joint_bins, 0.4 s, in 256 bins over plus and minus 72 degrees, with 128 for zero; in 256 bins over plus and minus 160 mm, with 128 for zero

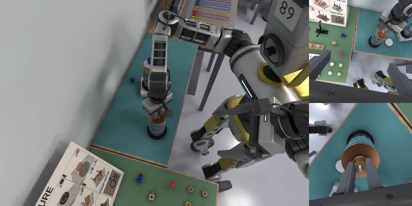R joints 102 25 -97 101 -80 87 -43, 419 -61 170, 0 0 -100, 89 45 0, 20. L joints 147 65 -85 128 -56 88 -139, 291 170 426, 50 -32 -80, -54 -84 0, 110. Torso joints 441. Base. Camera 511 325 867, -11 -53 -84, -98 21 -1

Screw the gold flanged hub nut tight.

132 127 124 128 131 125 207 1 128 128 128 128 128 128 128 255 128 128 128 128
